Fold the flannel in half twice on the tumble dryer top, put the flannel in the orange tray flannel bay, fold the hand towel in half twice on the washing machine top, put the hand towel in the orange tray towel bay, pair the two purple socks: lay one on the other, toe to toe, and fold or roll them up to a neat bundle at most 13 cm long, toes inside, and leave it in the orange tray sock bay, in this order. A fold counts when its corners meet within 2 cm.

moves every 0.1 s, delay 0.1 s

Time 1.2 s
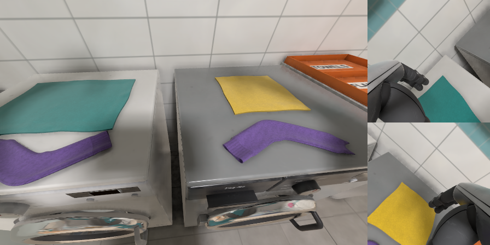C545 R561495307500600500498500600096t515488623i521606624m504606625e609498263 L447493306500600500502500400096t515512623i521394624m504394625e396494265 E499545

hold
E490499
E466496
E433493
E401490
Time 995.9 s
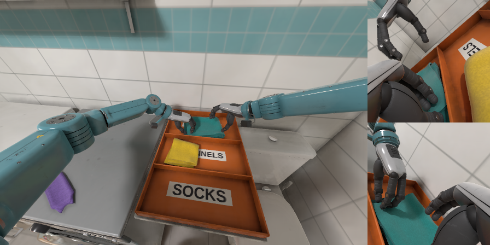C540 R537589356472595514453474584064t515507624i521587625m504587625e594511278 L504608361531595501405531496014t515468625i521438626m504438626e423558309 E509540

hold
Lt501500500
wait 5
L501501500500501504500
L502502500500501508500t501501500
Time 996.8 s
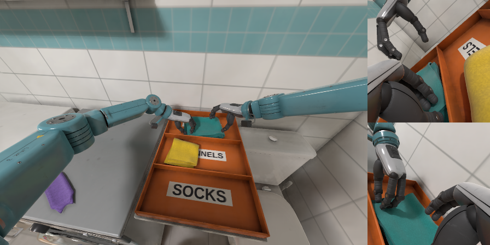C540 R537589356472595514453474584064t515507624i521587625m504587625e594511278 L504608361529596501404529496014t515467624i521438626m504438626e423557309 E509540

hold
L500501500500500502500m500500499
hold
hold
Lt500502500
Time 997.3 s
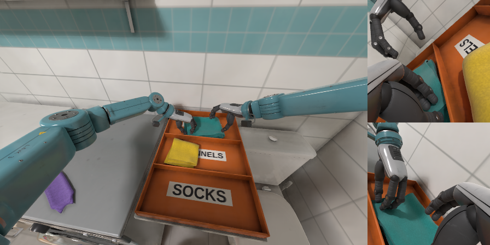C540 R537589356472595514453474584064t515507624i521587625m504587625e594511278 L504608361524597501403524497014t515468624i521438626m504438625e425556309 E509540

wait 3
Lm500500501
hold
Lt500499500i500503499
Lt500494498i500506498m500501499
Li500505500m500505500
hold
hold
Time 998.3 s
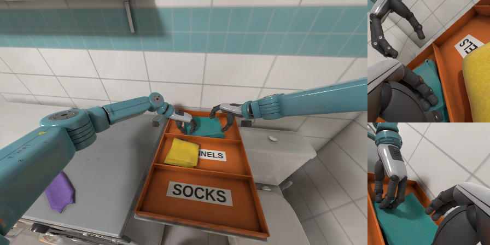C540 R537589356472595514453474584064t515507624i521587625m504587625e594511278 L504608361524597501403524497008t515464623i521442625m504440626e425556309 E509540

hold
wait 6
L500498500
L500495500
L500493500
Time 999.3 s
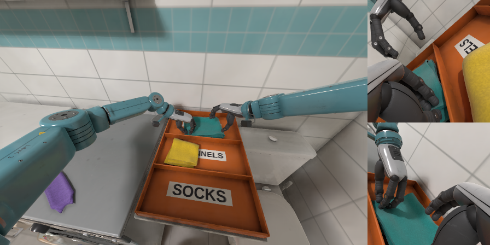C540 R537589356472595514453474584064t515507624i521587625m504587625e594511278 L504608361524597501403524497006t515463622i521443626m504441626e425555309 E509540

L501493500
hold
hold
hold
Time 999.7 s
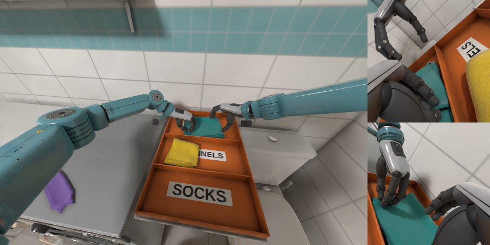C540 R537589356472595514453474584064t515507624i521587625m504587625e594511278 L504606361524597501403524497005t515463622i521443626m504443626e424554310 E509540

L502497499500500493500t500506503i500495500m500495500
L504494498501500486500t500512503i500489500m500489500
L505493497501500483500t500513502i500488500m500488500
L506492498501500483500
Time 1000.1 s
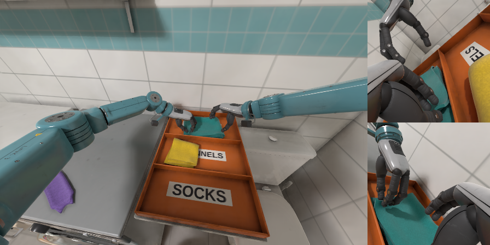C540 R537589356472595514453474584064t515507624i521587625m504587625e594511278 L506604361536593502407536497019t515470625i521436626m504436625e421560308 E509540

L506492498500500483500e495517494
L505493498500500484500
L503495499500500490500
hold
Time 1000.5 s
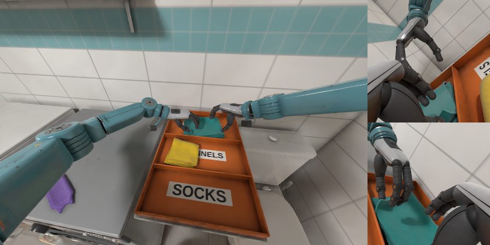C540 R537589356472595514453474584064t515507624i521587625m504587625e594511278 L509600360556583502417556497031t515476625i521430626m504430625e420566305 E509540

hold
hold
hold
L501501500
L502502501
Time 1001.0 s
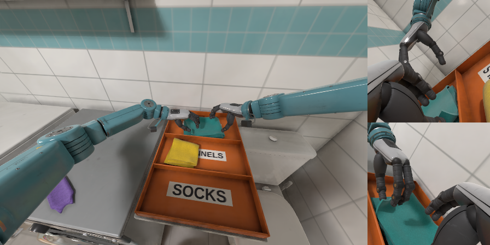C540 R537589356472595514453474584064t515507624i521587625m504587625e594511278 L510600360557582502418557497031t515476625i521430626m504430625e420566305 E509540

L502502500
L502502500
L502502500
L502502500
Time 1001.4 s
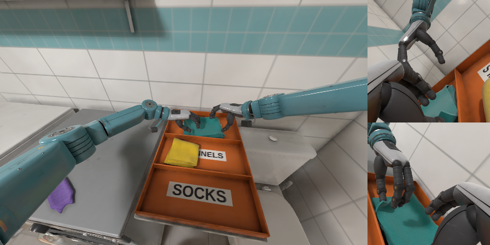C540 R537589356472595514453474584064t515507624i521587625m504587625e594511278 L510601360557582502418557497031t515476625i521430626m504430625e421567305 E509540

L501502500
hold
hold
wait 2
Lt501485500
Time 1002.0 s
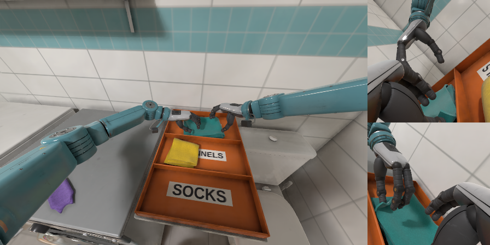C540 R537589356472595514453474584064t515507624i521587625m504587625e594511278 L511601360557582502418557497031t515476625i521430626m504430625e421567305 E509540

Lt502480498
Lt503479497
Lt503483496
Lt502490497
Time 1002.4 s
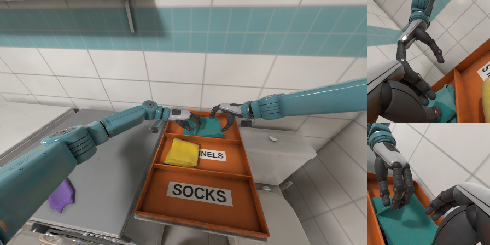C540 R537589356472595514453474584064t515507624i521587625m504587625e594511278 L511601360557582502418557497009t518455622i521430626m504430625e421567305 E509540

hold
hold
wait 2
L498500500
L497500500
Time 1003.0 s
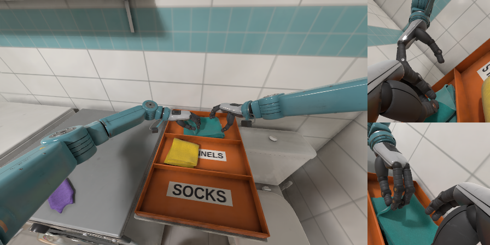C540 R537589356472595514453474584064t515507624i521587625m504587625e594511278 L511601360557582502418557497004t519450621i521430626m504430625e421567305 E509540

L496501500
L496502500
L495502500
L496501500
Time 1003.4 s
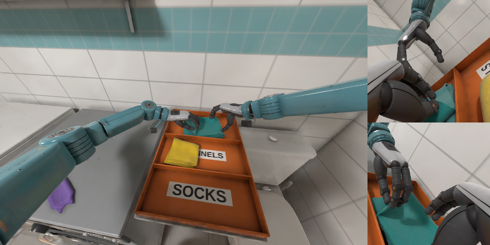C540 R537589356472595514453474584064t515507624i521587625m504587625e594511278 L509602360557582502418557497004t519450621i521430626m504430625e420567305 E509540

hold
L499500500
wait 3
Li500506500m500505500
hold
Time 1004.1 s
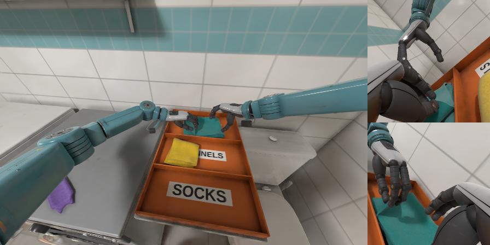C540 R537589356472595514453474584064t515507624i521587625m504587625e594511278 L508602360557582502418557497004t519450621i521430626m504430625e420567305 E509540

hold
hold
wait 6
L499500500
L497500500
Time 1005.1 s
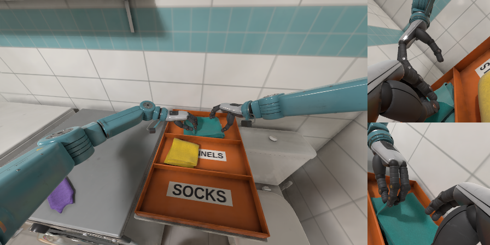C540 R537589356472595514453474584064t515507624i521587625m504587625e594511278 L508602360557582502418557497001t519451621i521434626m504435626e419567305 E509540

L496500499e496505497
L495501499
L495501499
L496500500
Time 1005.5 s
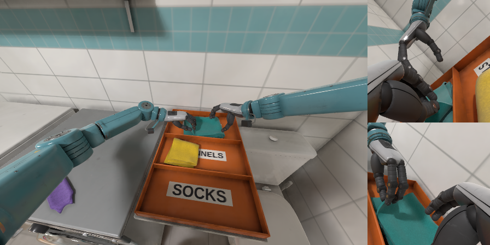C540 R537589356472595514453474584064t515507624i521587625m504587625e594511278 L506602360557582502418557497001t519451621i521434626m504435626e418569304 E509540

L496502499
L495503500
L494502500
L495502499
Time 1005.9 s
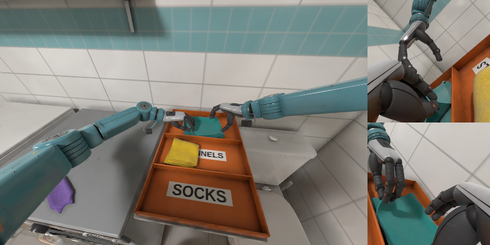C540 R537589356472595514453474584064t515507624i521587625m504587625e594511278 L504602360557582502418557497001t519451621i521434626m504435626e417569303 E509540

L495502499
L496502499
L496502500
L496502500
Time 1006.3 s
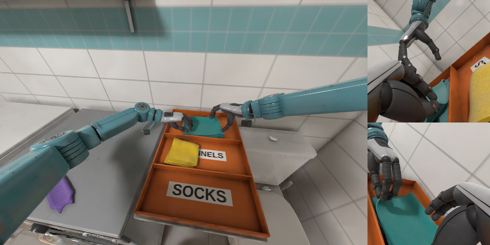C540 R537589356472595514453474584064t515507624i521587625m504587625e594511278 L502603359557582502418557497001t519451621i521434626m504435626e415570303 E509540

L496503500
L497503499
L497502499
L497502499
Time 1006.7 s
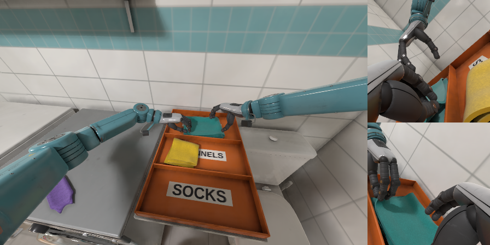C540 R537589356472595514453474584064t515507624i521587625m504587625e594511278 L500604359557582502418557497001t519451621i521434626m504435626e415570302 E509540

hold
L499501500
hold
hold
hold
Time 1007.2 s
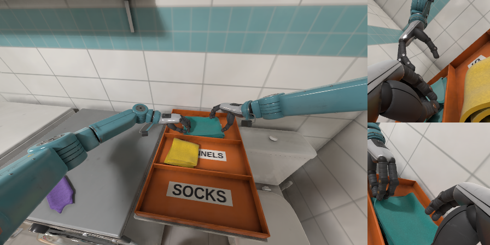C540 R537589356472595514453474584064t515507624i521587625m504587625e594511278 L500605359557582502418557497001t519451621i521434626m504435626e414570302 E509540

hold
L499499500t496524503i500502499
L497498500t495534503i500497499m500495500
L496497501t495532502i500495499
L497497501t499512501i500495500
L498498500t501498500
